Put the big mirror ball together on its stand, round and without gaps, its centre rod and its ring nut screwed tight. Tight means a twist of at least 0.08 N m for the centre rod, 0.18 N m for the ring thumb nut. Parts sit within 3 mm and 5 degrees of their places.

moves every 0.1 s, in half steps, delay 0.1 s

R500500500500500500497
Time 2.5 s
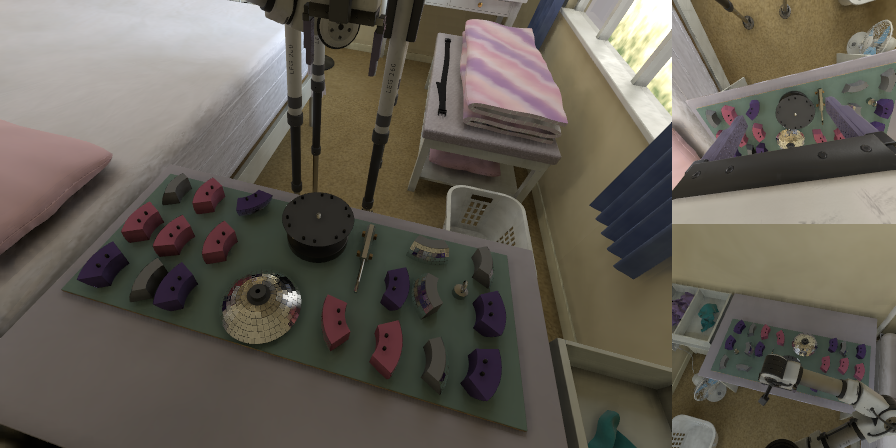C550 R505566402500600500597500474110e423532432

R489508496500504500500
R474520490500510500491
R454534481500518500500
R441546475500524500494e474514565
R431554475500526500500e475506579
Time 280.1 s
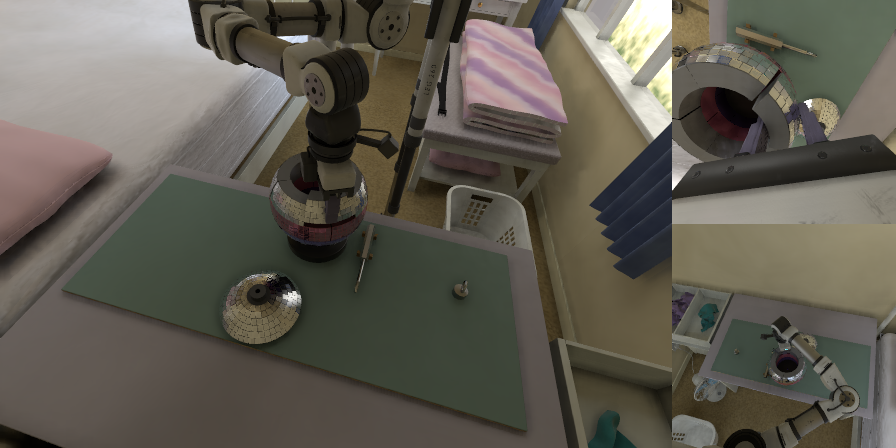C550 R502605345501600500524500403040e447555417

R500502500
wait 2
R500500500500498502500
R502502502
R502502502498498502500
R502504502
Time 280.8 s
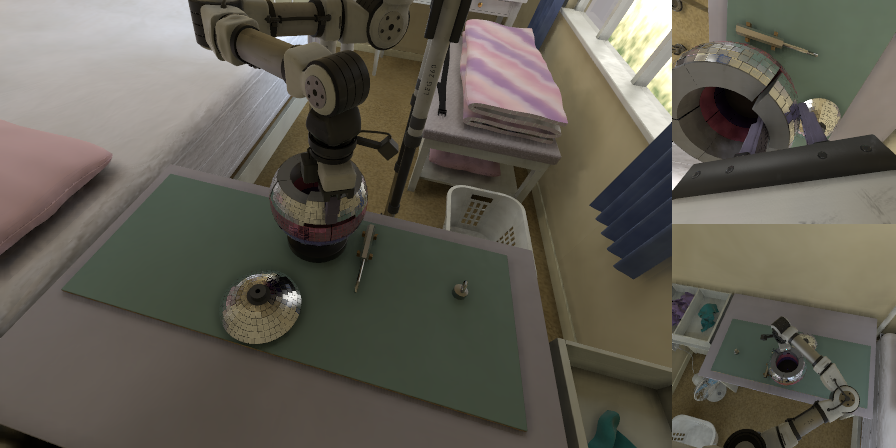C550 R502605345500600500525500403040e447555416

R500504500
R500504500
R500504498
R498504500
R498504500
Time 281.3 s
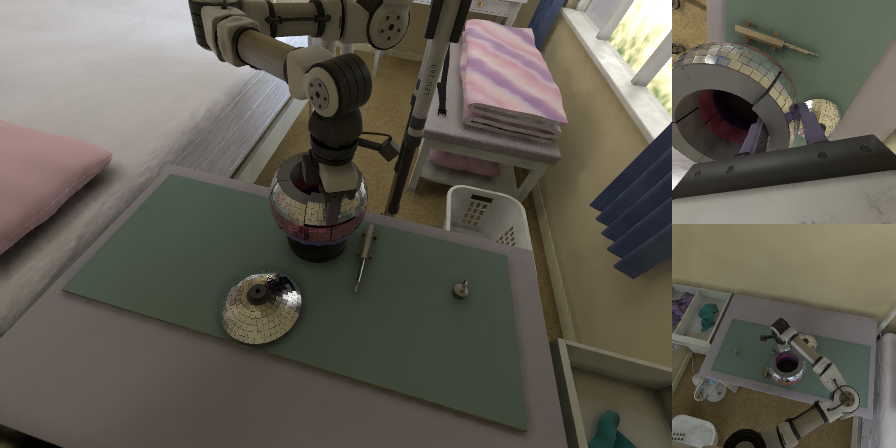C550 R502606345499600499526500403040e447555417

R500506502
R502506500
R500506500
R500506500
R500506500
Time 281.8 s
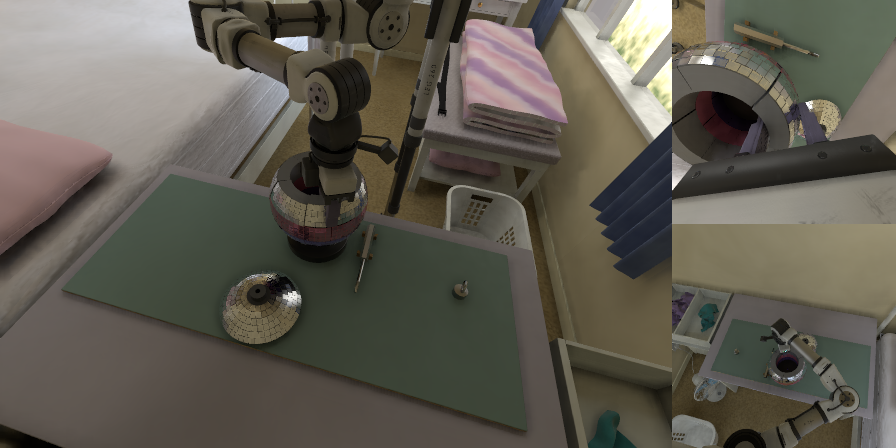C550 R502608345499600499526500403040e447556417

R502506500
hold
hold
R500504500
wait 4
R500500500
hold
hold
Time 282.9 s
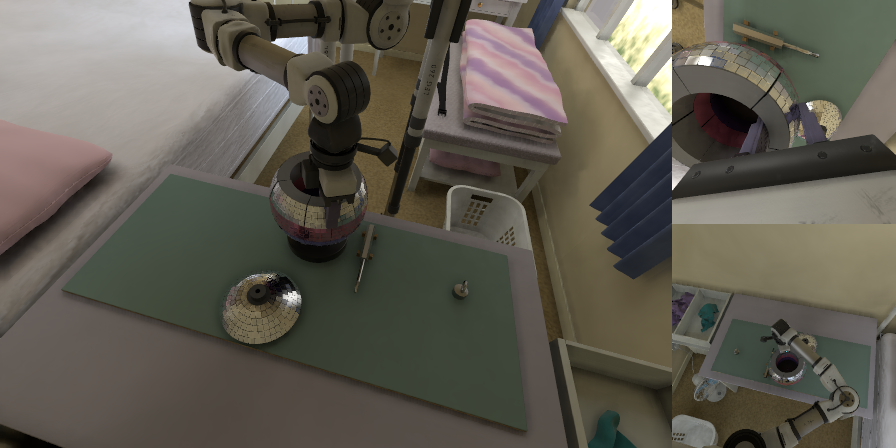C550 R502609345499600499526499403040e447556417

hold
R500500500500500500528
hold
hold
hold
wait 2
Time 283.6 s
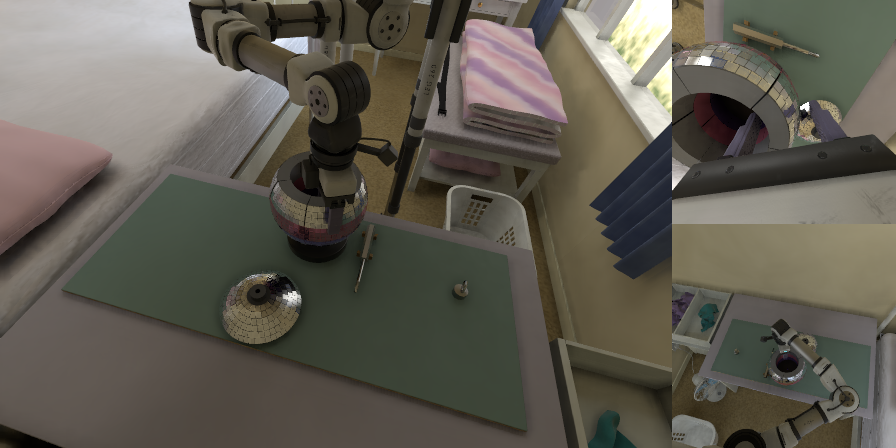C550 R502609345499600499526499403068e447556417

R500498500
R498492502
R498484502
R500474500
R502468498
R500464498
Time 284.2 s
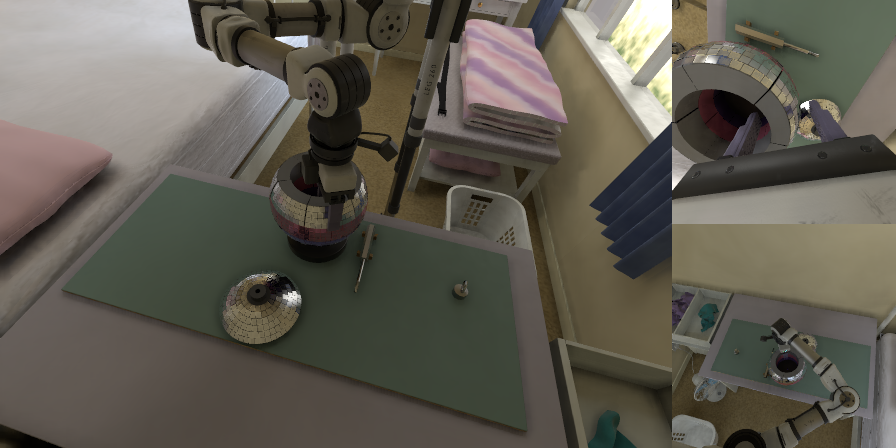C550 R502606346499600499526500403068e447555417

R500464500
R500466500
R500472500
R500484500
hold
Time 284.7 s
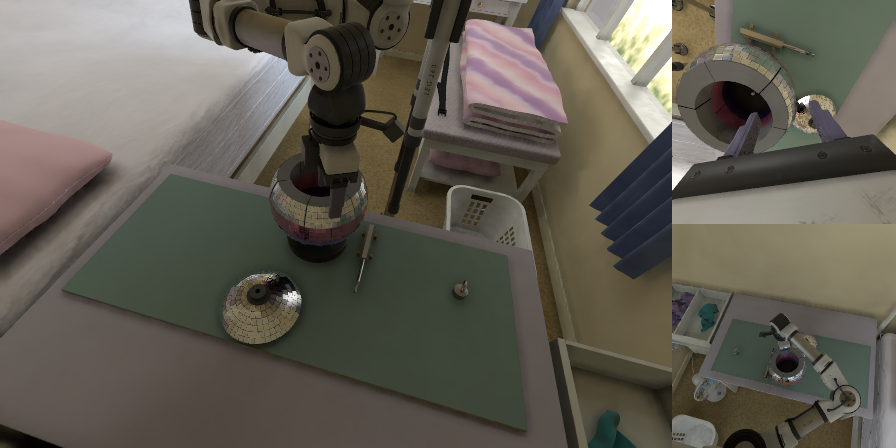C550 R502597345499600499526499403068e448550417

hold
R503500493502508502503
R508500487504518501497
R513500480504530501500
R514500475504536501500
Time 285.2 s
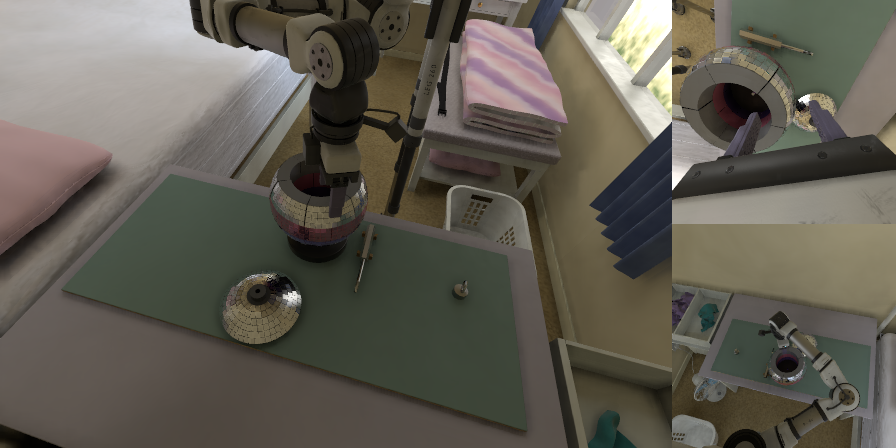C550 R503596344499600501520501402068e449549415

R516500473504538501497
R516502473506538501497
R514502473506540501500
R514502473504540501497
R512502474504540501500
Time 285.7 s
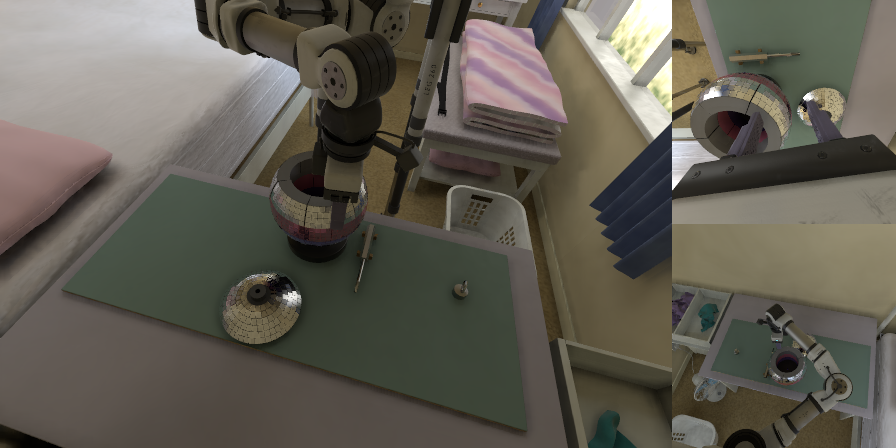C550 R507597338499600506487506401062e454547406

R512504474504538501497
R512504474504538501500
R515506477504540501497
R515506479506540501500
R513508480506538501497
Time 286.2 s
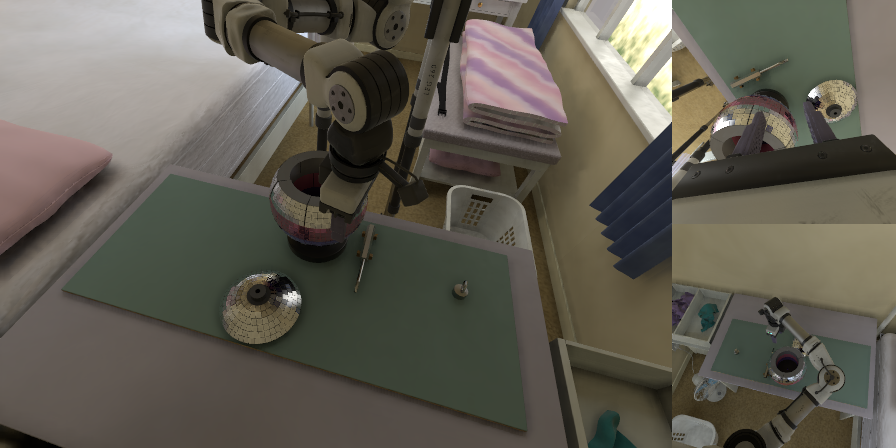C550 R510598331501599510454510412053e459546400

R511510480506538501500
R513514482507538503500
R511518482509538507500
R509520482513536508497
R506524485518534509500
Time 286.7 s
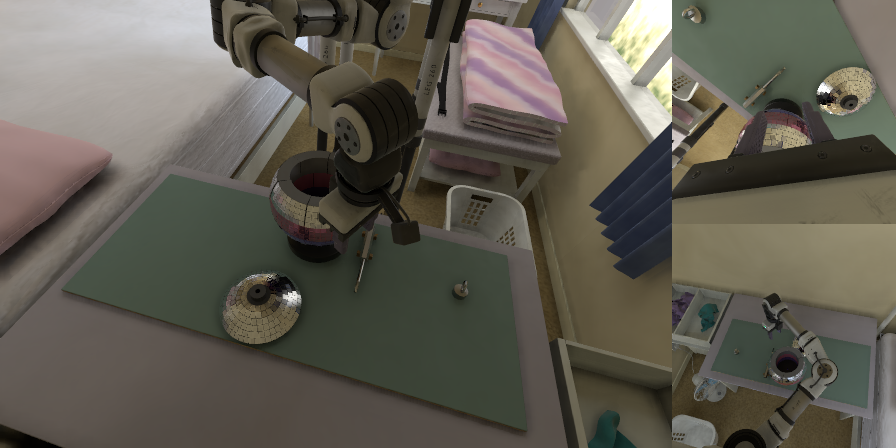C550 R513601326503599516427513433050e464547394

R504528487518534509497
R504532489518534509500
R503534491518534509497
R503538493518534509500
R503538495518534509500
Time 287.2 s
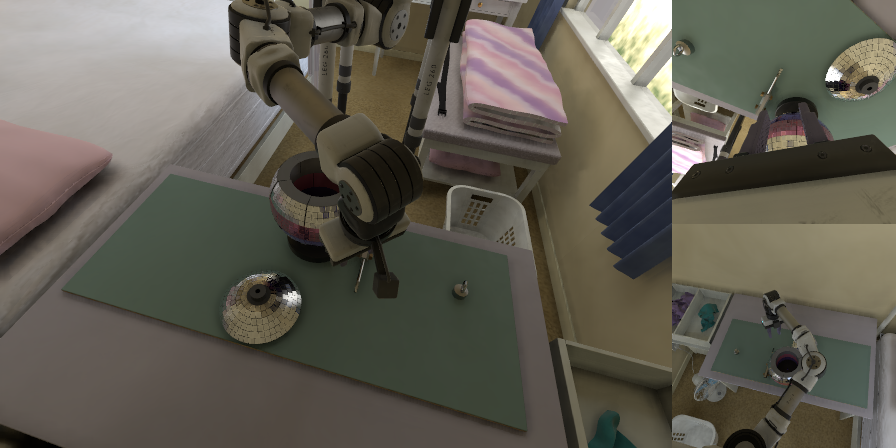C550 R514608323503595531410515460041e472550386

R503538493516534510500
R505536493518532509497e533518476
R507536495518534509500e535508476
R509536494518534509497e537504478
R505536493516534512500
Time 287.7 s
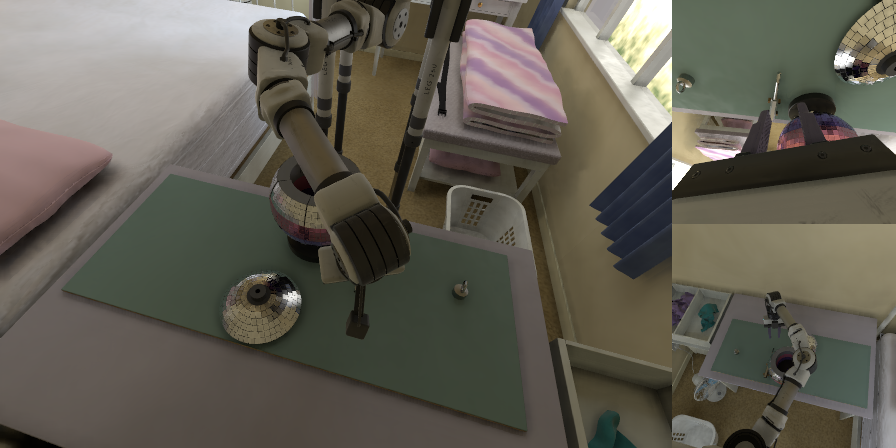C550 R515617322506589545401512491038e480555380

R505534493518534509497
R505534495518534509500
R506538501516532510500
R509550515509520507500
R508562527505510503500
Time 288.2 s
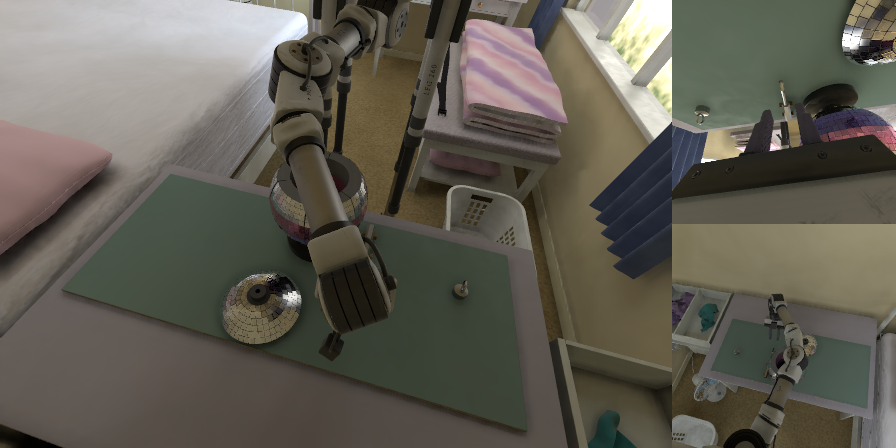C550 R517626321514583555402502521032e489561375

R507556531
R506540523
R504518513
hold
R500500500
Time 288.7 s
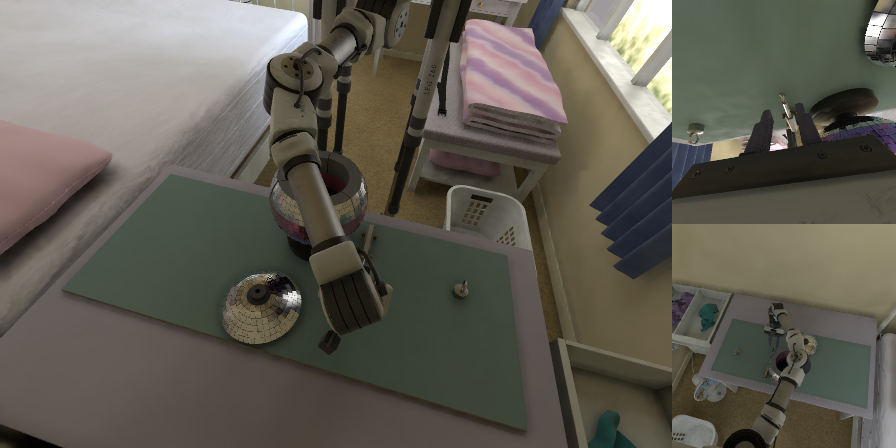C550 R519638326515582556403500526032e485566377

R500500500
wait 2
R500502502
R501506504
R501510504500500500503
R503512506
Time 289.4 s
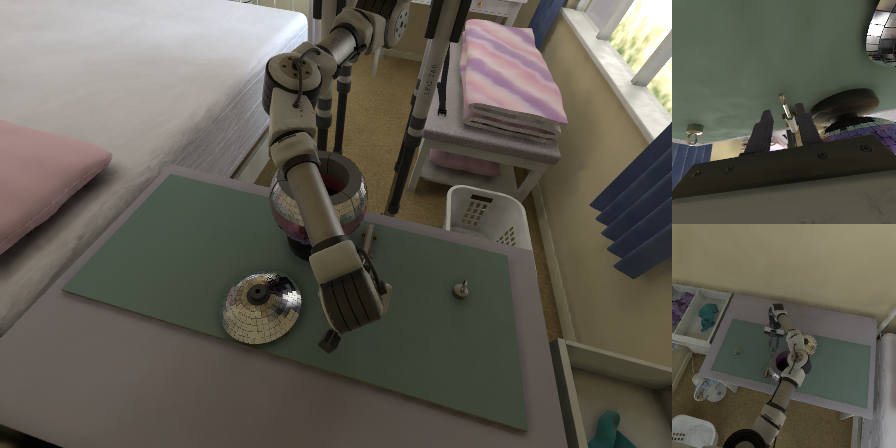C550 R519638327515582556403500526032e484566378

R503510506
R503510506
R501510506500500500497
R501510506
R501510508
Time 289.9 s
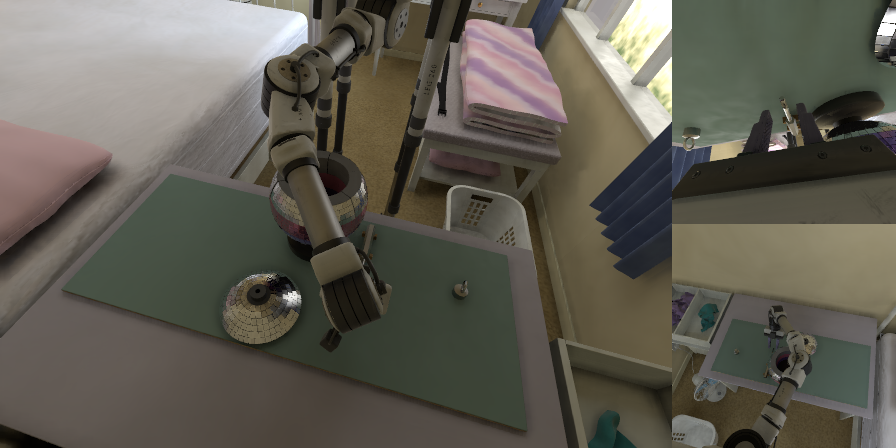C550 R519641328515582556403500525035e484567378

R503512508
R501512508
R501510506
R501510506
R501510506500500500497
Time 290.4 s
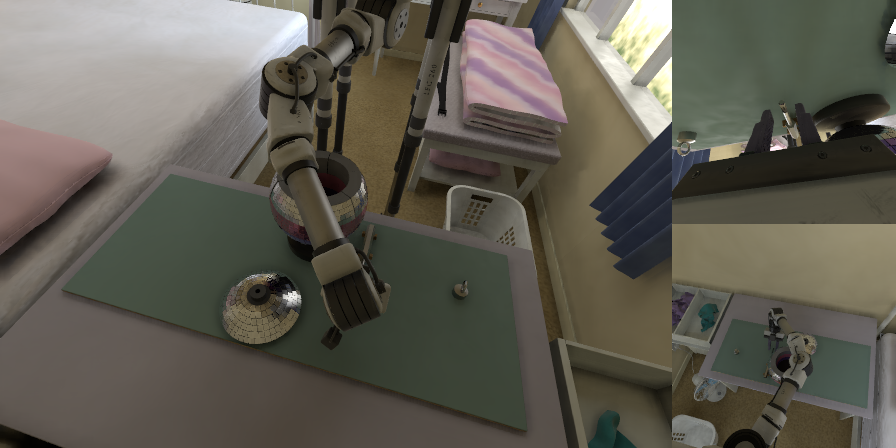C550 R520643330515582556403500525032e482568379

R501510506
R501510506
R503510508
R501510506
R501510506
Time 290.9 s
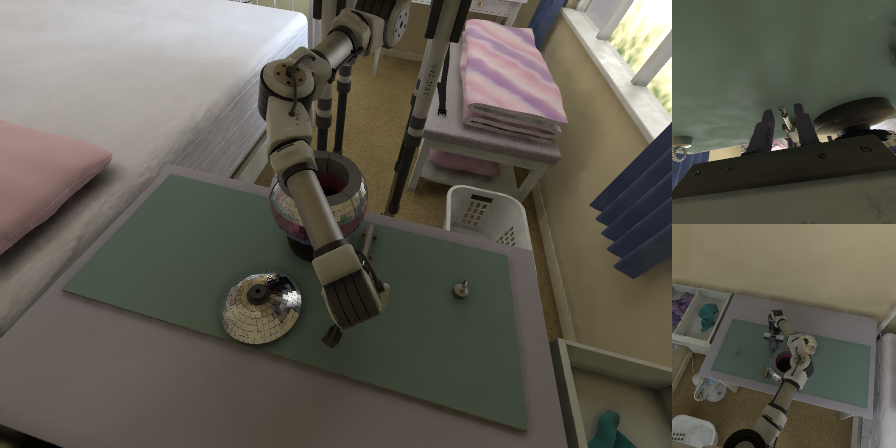C550 R520646332515582556403500525029e482570379

hold
hold
hold
R500500500500500500485
hold
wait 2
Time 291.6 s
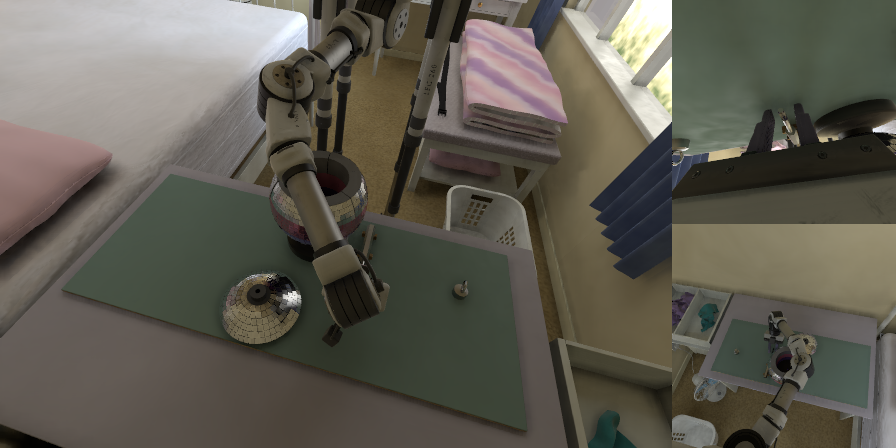C550 R520647332515582556403500525029e481570380

hold
hold
R502500500500500500486
hold
hold
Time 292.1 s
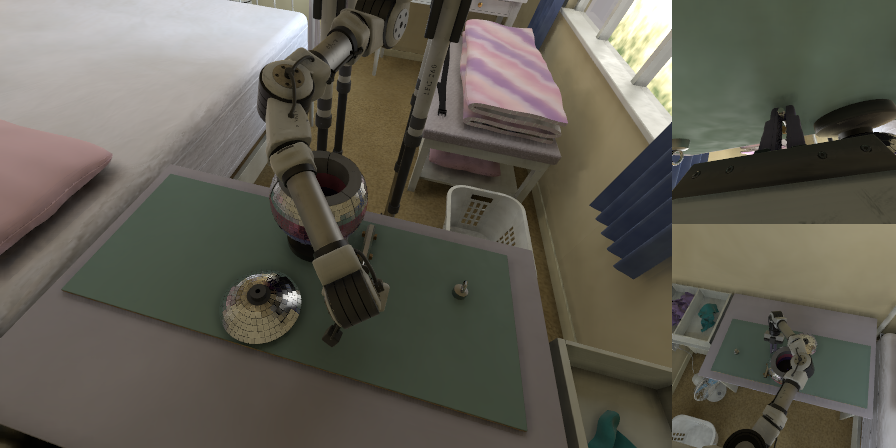C550 R520647332515582556403500525007e481570380

R500500500
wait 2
R500492502496500501500
R502484502492500501500
R500470502486500502500
R498460500483500505500
R497450496479500506500
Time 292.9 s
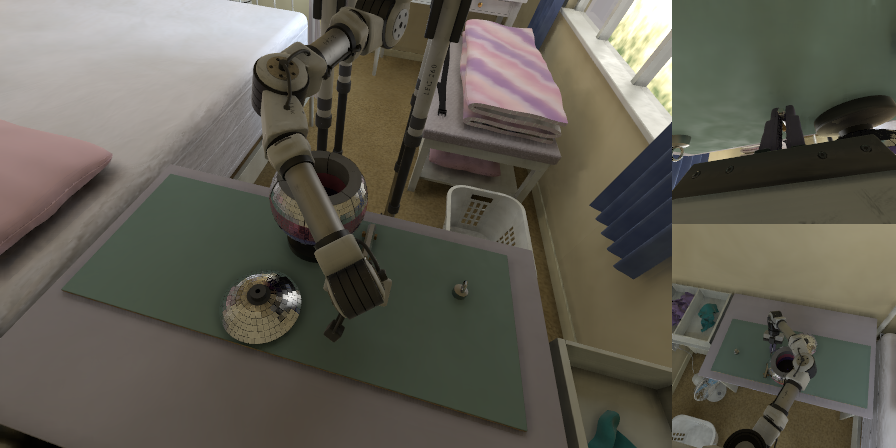C550 R521645333514585551403501525007e478567381

R499446494475500506500
R503442495471500507500
R506440497469500509500
R511440494469500509500
R517440491469500507500
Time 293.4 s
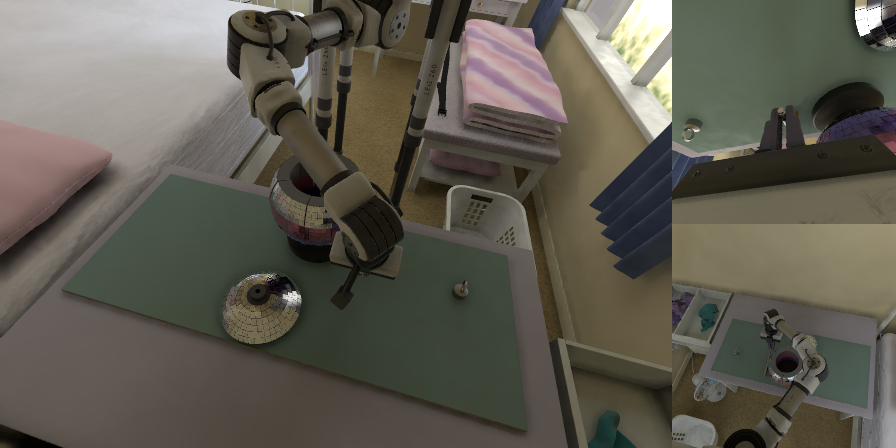C550 R521631332508595530403500525007e469553388

R520442489469500507500
R524444488467500507500
R528448487467500507500
R530452487467500507500
R530456487467500509500
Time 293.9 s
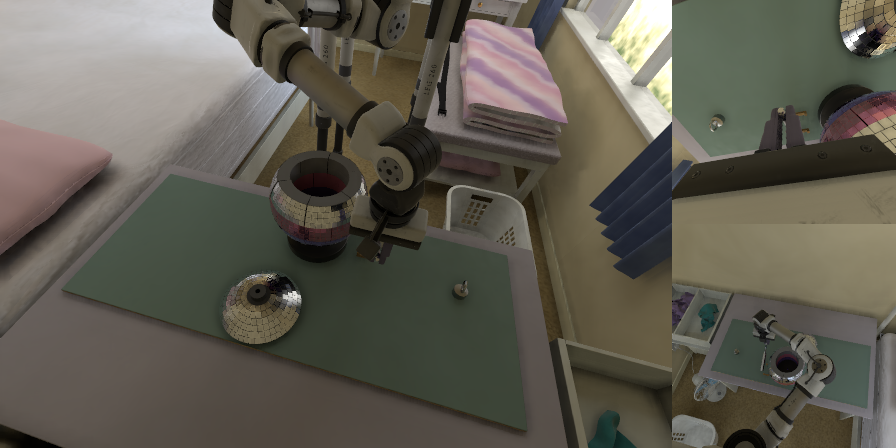C550 R526617329501600501403501525007e466539394

R529458489469500509500e506468509
R527462492469500509500e499488506
R523468492471500507500e499494504
R521474492477500506500e500494500
R515482491485500505500e502502498
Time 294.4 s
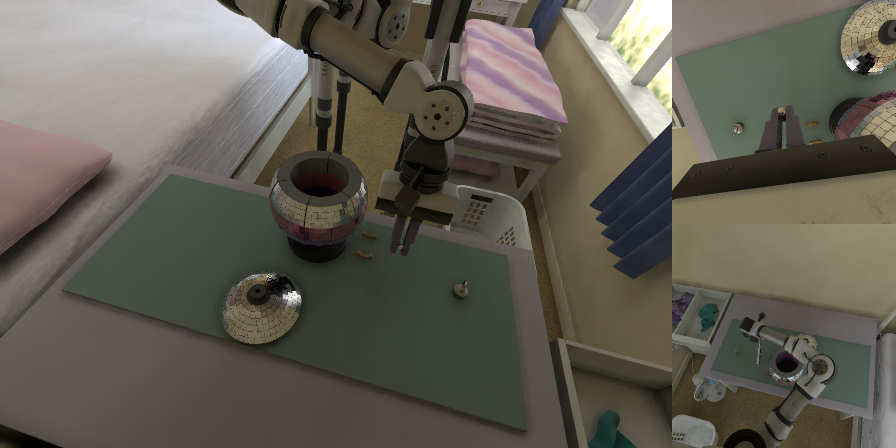C550 R533607326493596473403500525007e467532396

R507490493492500501500
hold
R498500500500500500500
R500500502
hold
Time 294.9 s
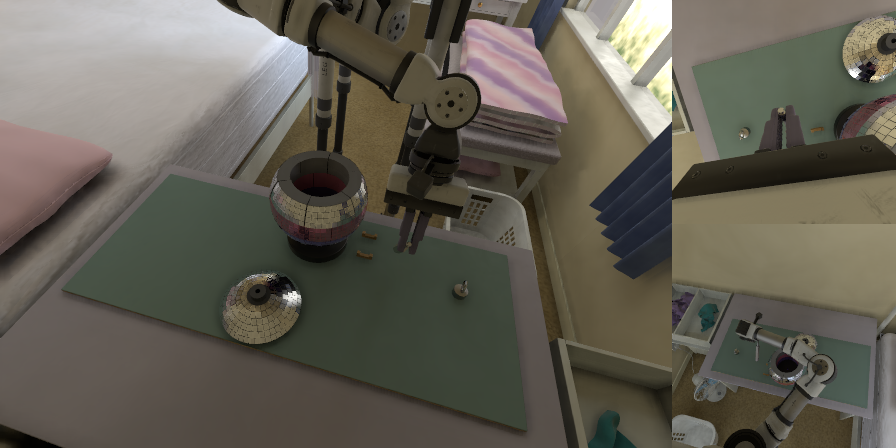C550 R535605325492594466403500525007e467533396

hold
hold
R502496498494500501500
R505494495487500504500
R511490492479500506500e500506498
R515488491475500506500e497520492
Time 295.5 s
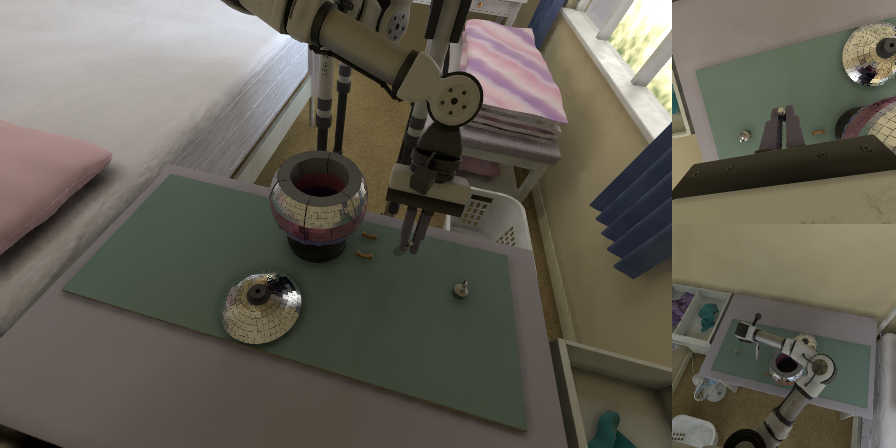C550 R536604324490591460403500525007e467532396

R515490491473500507500e499518492
R513494490473500508500
R511502490471500509500
R507504493471500509500
R505508495471500507500
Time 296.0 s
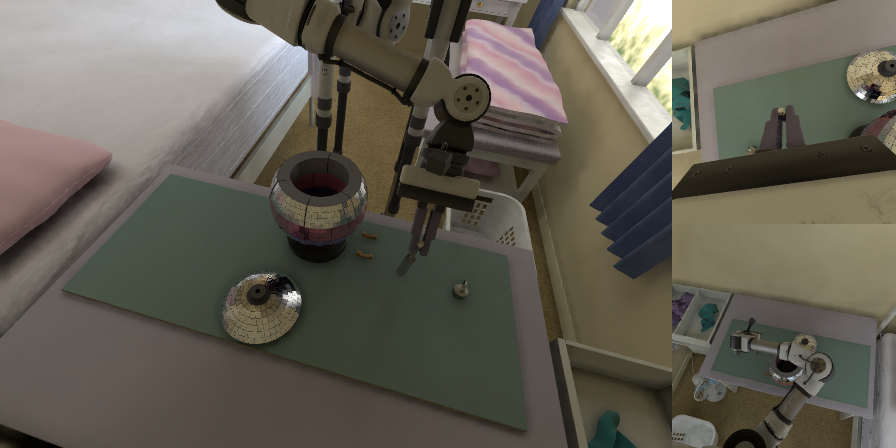C550 R539603322484578439403500525007e468534394

R506510497473500507500
R506510501475500506500
R502510502479500506500
R500510502483500505500
R498512502487500504500
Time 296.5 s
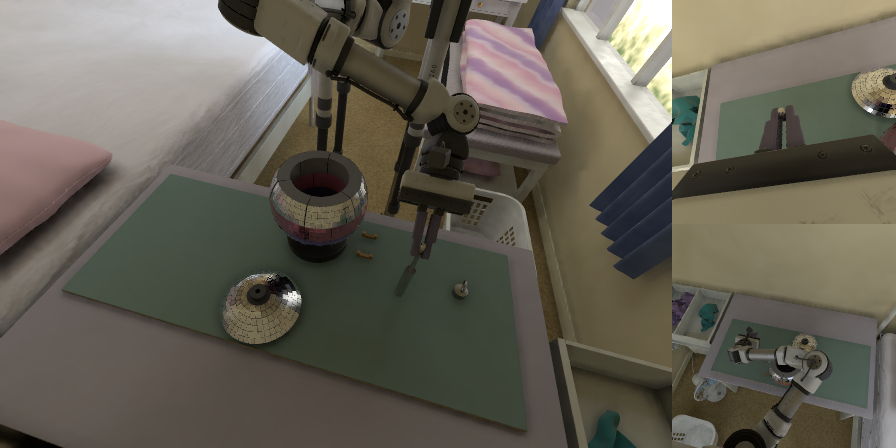C550 R540605321480562424403500525007e470537391

R500512500
R500510500
hold
hold
R500500500
hold
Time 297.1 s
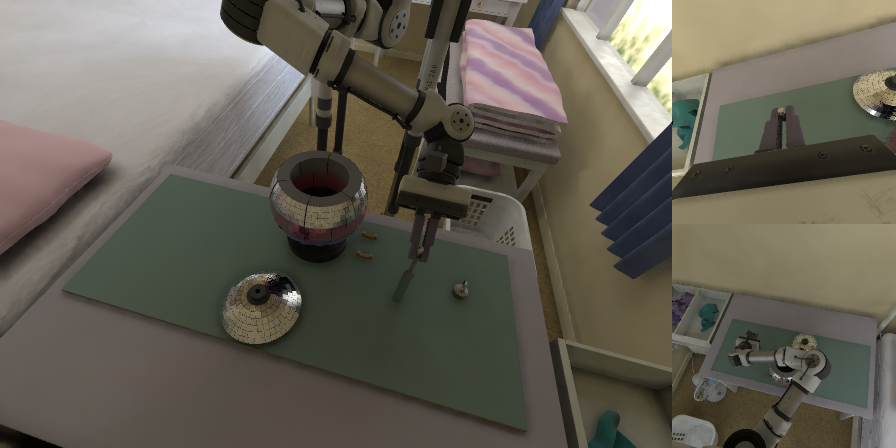C550 R540607322479558421403499525007e471539390

R500500500498500500500
hold
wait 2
R500502500
R500504500
R500506500
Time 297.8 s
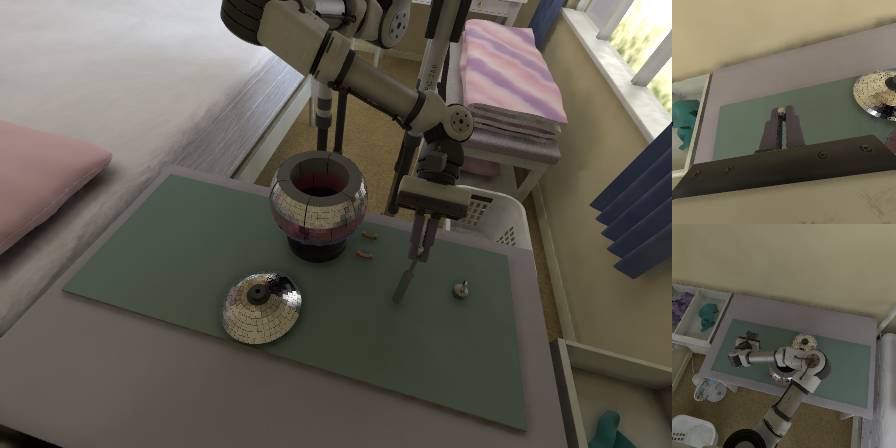C550 R540607322479557421403500525007e471540389

R500506502
R500506502
R500506500
R500504500
R500504500
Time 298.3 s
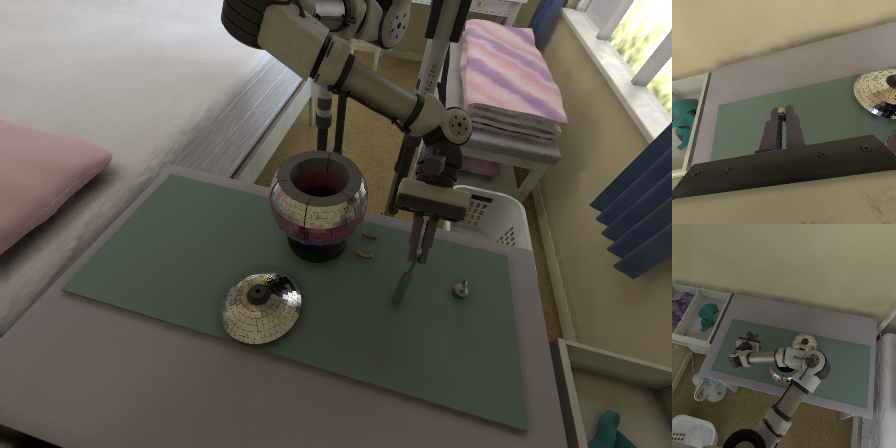C550 R540609322479557421403500525007e471541389

hold
R500504500
R500504500
R500504500
R500500500
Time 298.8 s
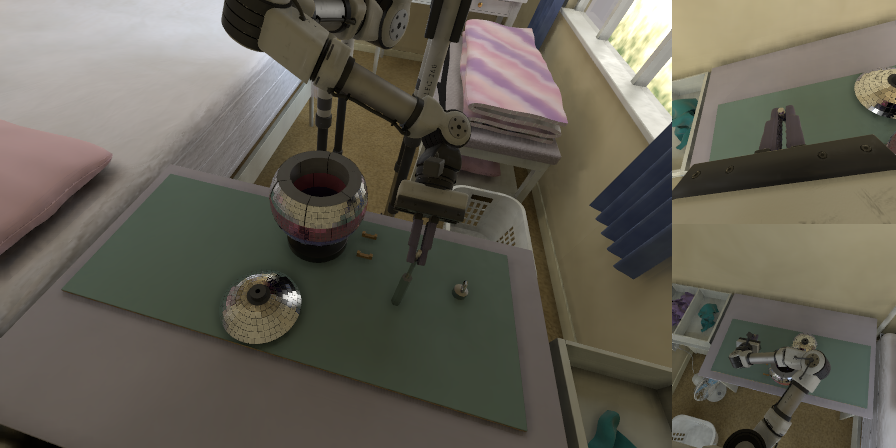C550 R540610322479557421403500525007e471541389

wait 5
R500500500500500500508
hold
R500500500500500500514
R500500500500500500509
R500500500500500500509
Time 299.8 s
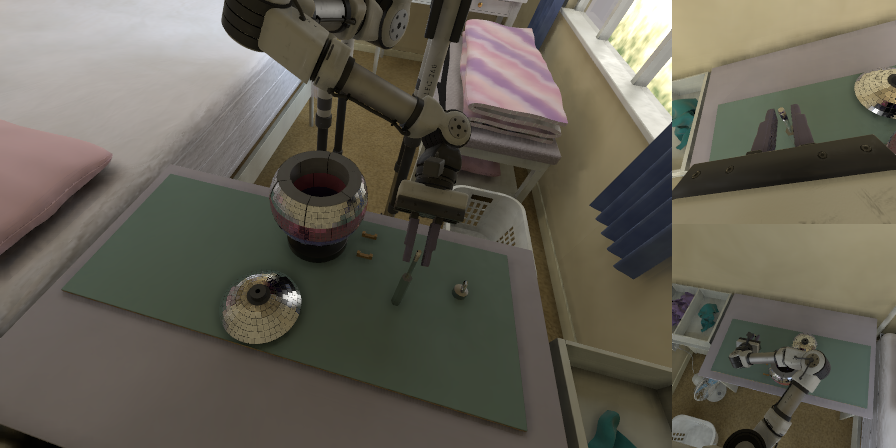C550 R540610322479557421403500525021e471541389

hold
hold
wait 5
R500500500500500500516
hold
hold
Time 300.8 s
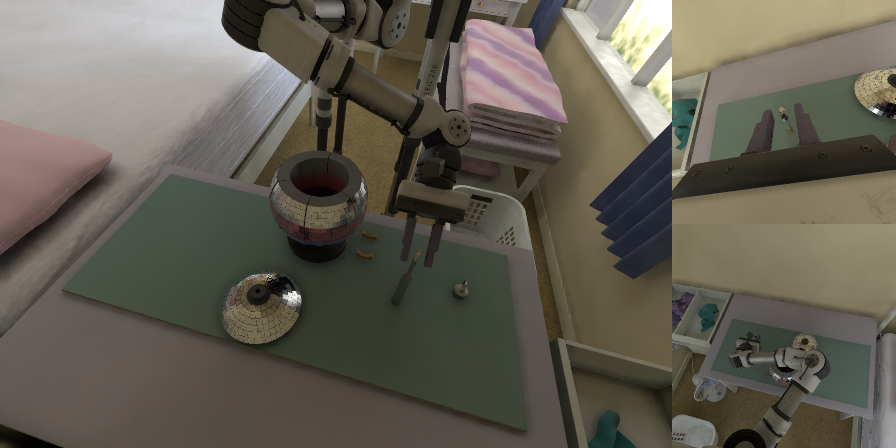C550 R540610322479557421403500525030e471541389

hold
hold
hold
R500500500502500500486
R500502498508500499500
R500502498515500495489
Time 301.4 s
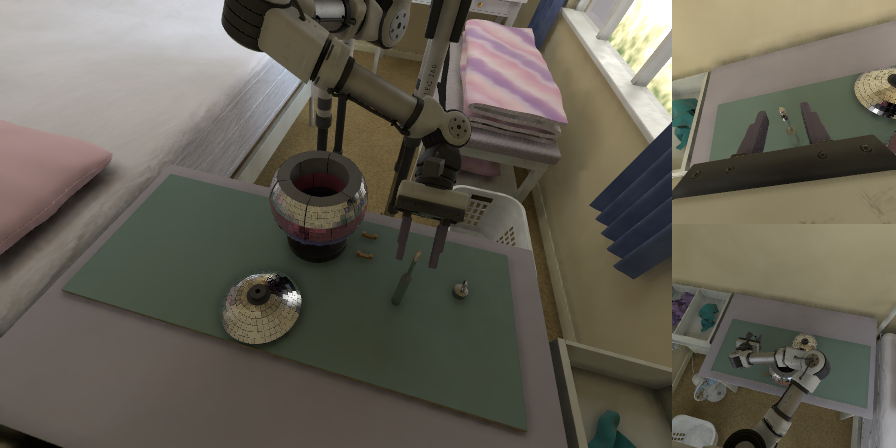C550 R540610322479558421403500525046e471541389

R500502500521500492500
R500502502525500494504
R500502500525500494500
R500502500525500494510
R500502500527500492500
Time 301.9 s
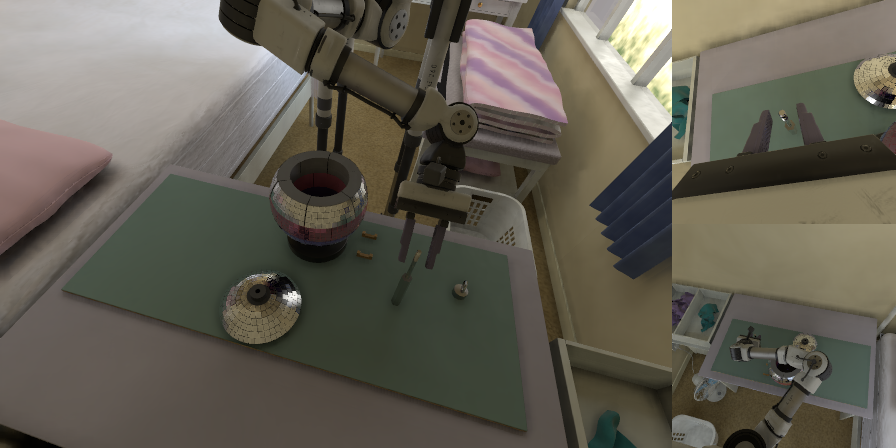C550 R540611322482572433403499525039e470540390

R500502502527500492503
R500504502527500492500
R500504502527500492500
R500504502527500492500
R500504502525500494500
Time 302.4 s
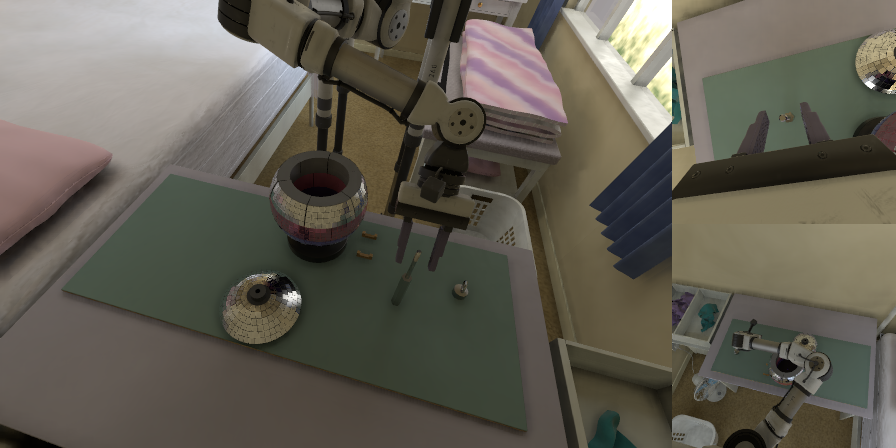C550 R540611322488586451403500525045e469540391

R503504504525500494500
R502506502527500493504
R500506502527500493500
R500506502527500493500
R501506504527500493500
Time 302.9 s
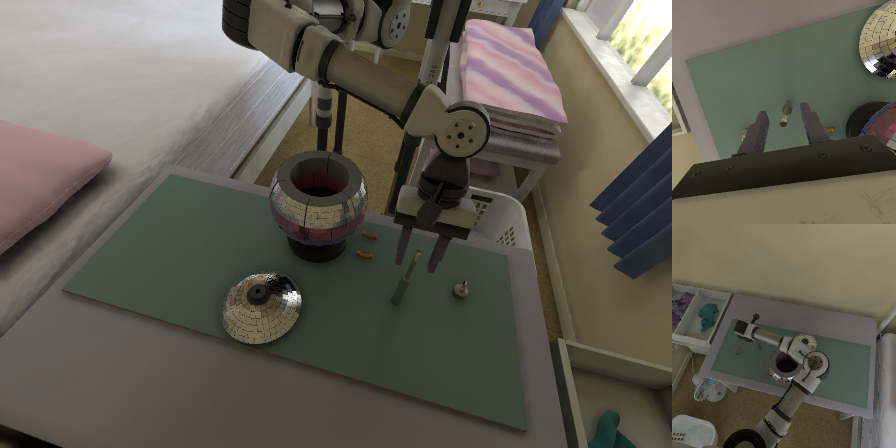C550 R540613323493596472403500525045e470542389

R501506504527500493500
R501506504525500492497
R500504502523500492500
R500502502519500495500
R500502500514500498500
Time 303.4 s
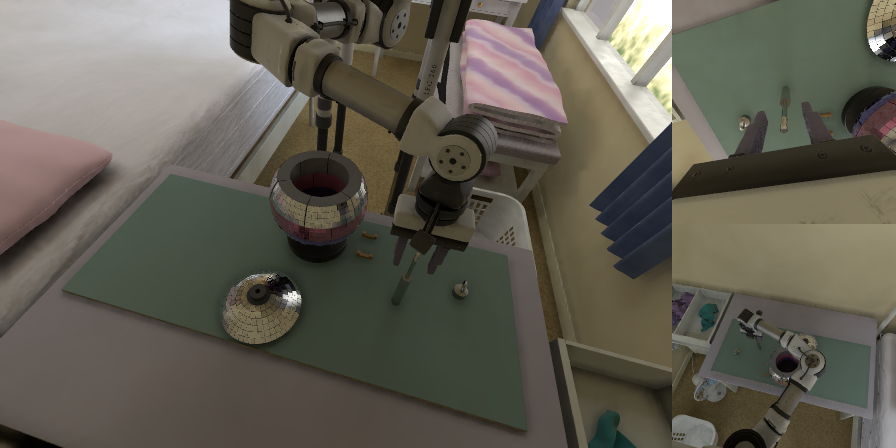C550 R540614323499600494403501525049e473546386

R500502500
hold
R500500502500500500484
hold
hold
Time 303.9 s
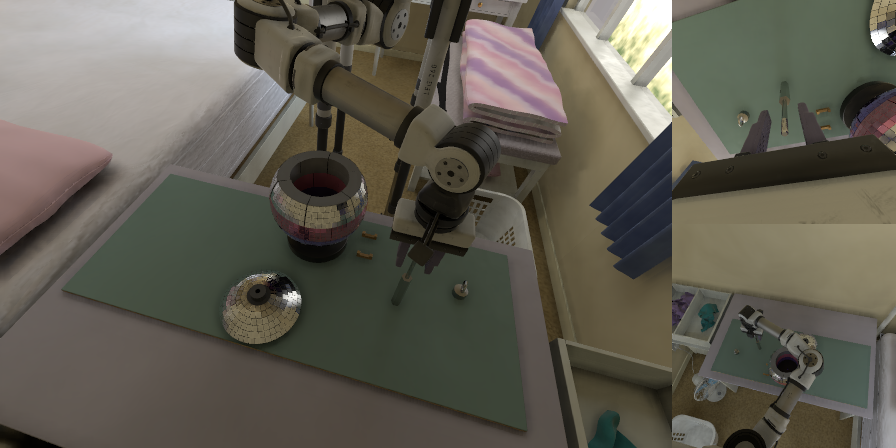C550 R540614324501600501403500525032e474548385

hold
R498502500498500500490
R498504500498500502483
hold
hold
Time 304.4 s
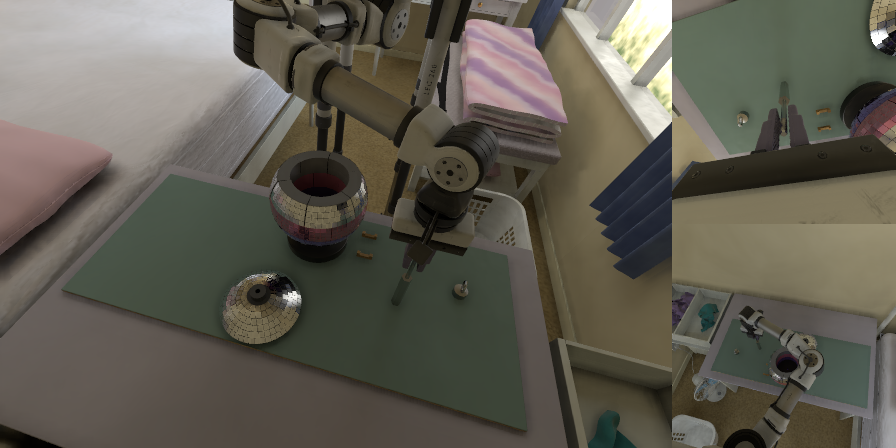C550 R540615324500600500403500525013e474548385

hold
R498500500500502500487
hold
R500500500
hold
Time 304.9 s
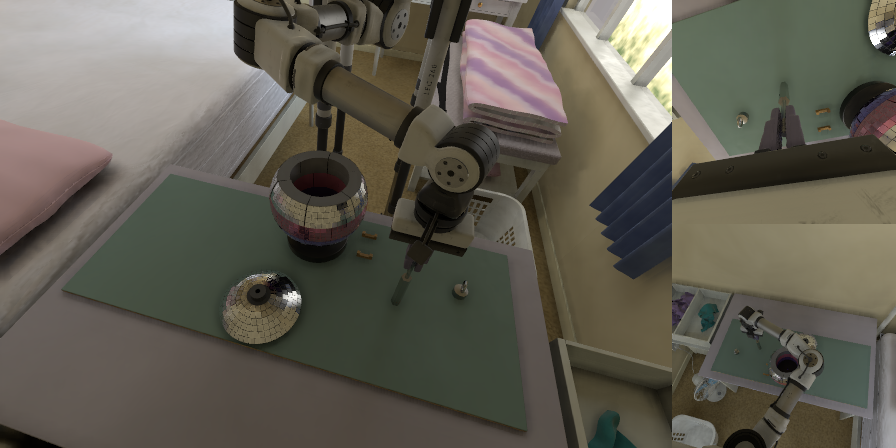C550 R540615324500600500403500526007e474547385

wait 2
R500492500
R500484500500498500500
R500472502500490500500
R499464504500480500500
R497452505500470500500
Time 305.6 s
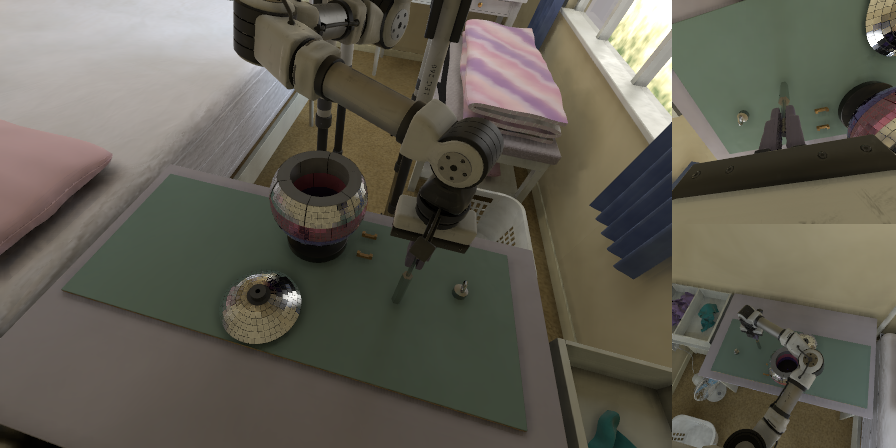C550 R540612324500600500403500524007e474546385

R494444503500464500500
R493440505500460498500
R491440508500460498500
R489438508500460500500
R491434508500460500500
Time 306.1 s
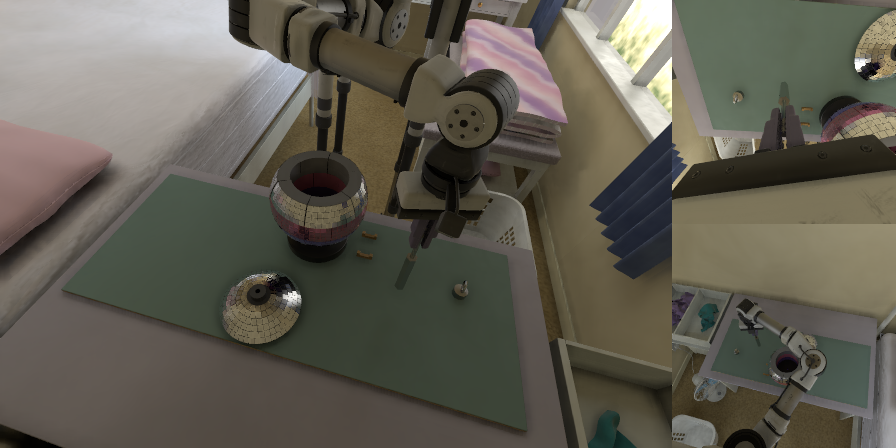C550 R538598325500600500400500493007e473541388

R493436507500460500500
R493436505500460500500
R495438505500460500500
R494438503500460500500
R495438505500460500500
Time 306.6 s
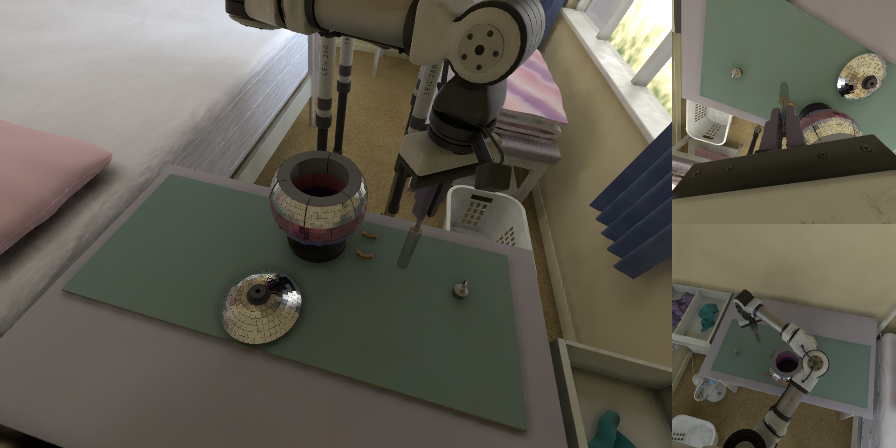C550 R537582327501600500409500459007e472535390

R493438505500460500500
R490442512500460500500
R486448516500460500500
R481458519500460500500
R477468522500460500500
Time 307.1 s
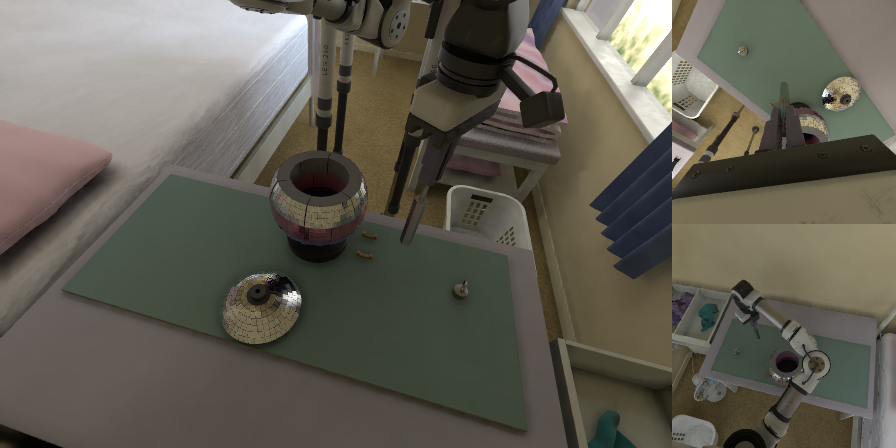C550 R534567329501600500429500430007e472530392

R474476525500460500500
R472478527500460500500
R469480531502460502500
R467482534502460502500e475492532
R467484534500460500500e472480541
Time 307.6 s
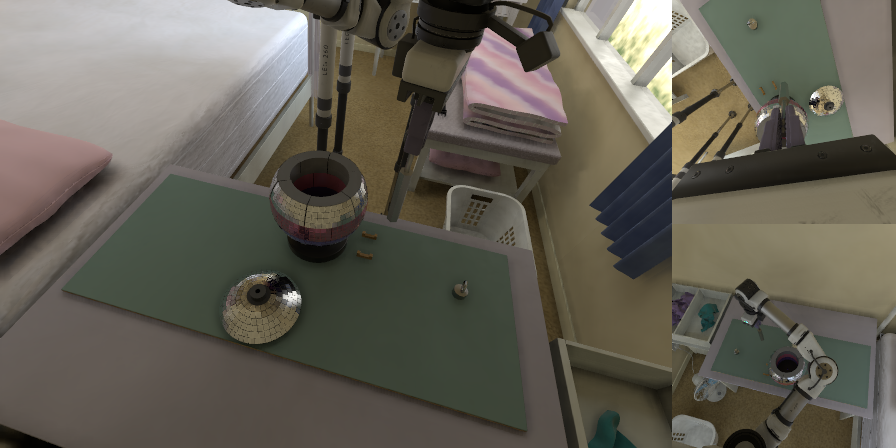C550 R528561336501600500457500410007e467530397

R465486534500460500500e472488539
R465488532500460500500e473502531
R464494530500460500500e472512529
R463496532500460500500e472494541
R461498537500460500500e471490547
